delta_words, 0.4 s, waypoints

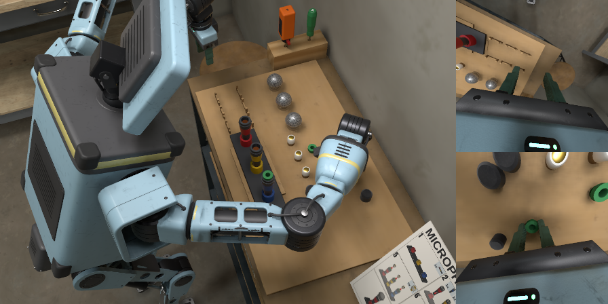R 251 1255 759, 0 100 -1, -40 1 92, 26. L -137 1082 1082, 0 100 0, -47 0 88, 50. Base. Camera 1291, -5 83 56, 100 6 0

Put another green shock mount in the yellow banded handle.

R up 7 tipaway 0 close 26 B500500500
